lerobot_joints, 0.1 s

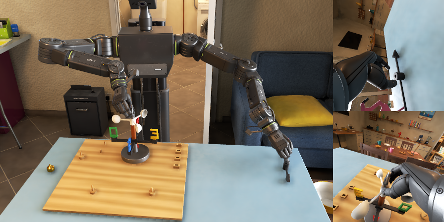R joints 106 42 -110 128 39 -64 127, 510 -51 213, 23 44 -87, 96 -25 13, 16, tips 13 25 104, 20 54 105, 6 53 105, -9 34 55, -18 33 49. L joints 58 60 -70 67 32 -45 30, 617 545 49, 4 47 -88, -98 -13 -11, 21, tips 12 -16 104, 12 -63 105, 5 -37 57, -8 -36 50, -19 -35 45. Torso joints 722. Base. Camera 1603 70 797, -88 1 -47, 3 100 -2
{"right_j1.pos": 106.0, "right_j2.pos": 41.8, "right_j3.pos": -110.3, "right_j4.pos": 127.9, "right_j5.pos": 38.7, "right_j6.pos": -64.2, "right_j7.pos": 126.6, "right_grip.pos": 20, "right_thumb_x.pos": 12.9, "right_thumb_y.pos": 25.4, "right_thumb_z.pos": 103.9, "right_index_x.pos": 19.6, "right_index_y.pos": 54.2, "right_index_z.pos": 104.5, "right_middle_x.pos": 5.5, "right_middle_y.pos": 53.4, "right_middle_z.pos": 104.6, "right_ring_x.pos": -8.6, "right_ring_y.pos": 33.9, "right_ring_z.pos": 54.9, "right_little_x.pos": -18.1, "right_little_y.pos": 32.9, "right_little_z.pos": 49.3, "left_j1.pos": 57.8, "left_j2.pos": 59.7, "left_j3.pos": -69.6, "left_j4.pos": 67.2, "left_j5.pos": 31.8, "left_j6.pos": -45.3, "left_j7.pos": 30.4, "left_grip.pos": 26, "left_thumb_x.pos": 12.0, "left_thumb_y.pos": -16.4, "left_thumb_z.pos": 104.4, "left_index_x.pos": 12.3, "left_index_y.pos": -62.7, "left_index_z.pos": 105.2, "left_middle_x.pos": 5.5, "left_middle_y.pos": -36.8, "left_middle_z.pos": 57.1, "left_ring_x.pos": -8.1, "left_ring_y.pos": -36.0, "left_ring_z.pos": 49.6, "left_little_x.pos": -18.6, "left_little_y.pos": -34.7, "left_little_z.pos": 45.1, "t1.pos": 721.7, "forward.pos": 0.0, "left.pos": 0.0, "turn_left.pos": 0.0}

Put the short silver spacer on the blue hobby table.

{"right_j1.pos": 106.1, "right_j2.pos": 41.9, "right_j3.pos": -110.3, "right_j4.pos": 127.8, "right_j5.pos": 38.8, "right_j6.pos": -64.1, "right_j7.pos": 126.5, "right_grip.pos": 0, "right_thumb_x.pos": 12.9, "right_thumb_y.pos": 29.4, "right_thumb_z.pos": 102.9, "right_index_x.pos": 19.6, "right_index_y.pos": 51.7, "right_index_z.pos": 104.2, "right_middle_x.pos": 5.5, "right_middle_y.pos": 51.4, "right_middle_z.pos": 104.6, "right_ring_x.pos": -8.6, "right_ring_y.pos": 33.9, "right_ring_z.pos": 52.8, "right_little_x.pos": -17.1, "right_little_y.pos": 32.9, "right_little_z.pos": 48.1, "left_j1.pos": 63.9, "left_j2.pos": 59.4, "left_j3.pos": -70.5, "left_j4.pos": 73.0, "left_j5.pos": 33.5, "left_j6.pos": -54.0, "left_j7.pos": 29.7, "left_grip.pos": 27, "left_thumb_x.pos": 12.2, "left_thumb_y.pos": -15.3, "left_thumb_z.pos": 104.7, "left_index_x.pos": 12.4, "left_index_y.pos": -63.2, "left_index_z.pos": 105.2, "left_middle_x.pos": 5.5, "left_middle_y.pos": -36.8, "left_middle_z.pos": 62.1, "left_ring_x.pos": -8.1, "left_ring_y.pos": -34.2, "left_ring_z.pos": 54.1, "left_little_x.pos": -18.6, "left_little_y.pos": -33.7, "left_little_z.pos": 48.1, "t1.pos": 721.0, "forward.pos": 0.0, "left.pos": 0.0, "turn_left.pos": 0.0}
